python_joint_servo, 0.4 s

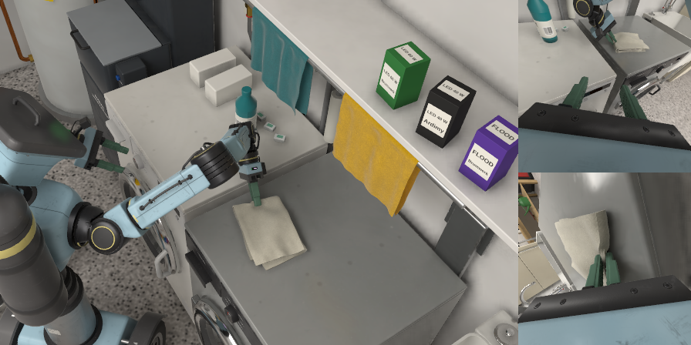R joints -37 132 4 90 111 -97 -114, 306 -563 23, -61 -36 -71, 60 37 -71, 7. L joints 72 6 -60 129 -125 70 31, 270 -170 148, 17 -88 -45, -99 -15 -7, 58. Torso joints 116. Camera -727 -746 1422, 63 11 -77, 21 -98 3
right.servo_j([-0.642, 2.304, 0.061, 1.564, 1.935, -1.693, -1.993])
right.gripper.move(0.007)
left.servo_j([1.263, 0.101, -1.054, 2.250, -2.176, 1.224, 0.538])
left.gripper.move(0.058)
torso.move(0.116)

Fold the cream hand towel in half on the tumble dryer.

right.servo_j([-0.630, 2.307, 0.061, 1.562, 1.937, -1.705, -2.000])
right.gripper.move(0.027)
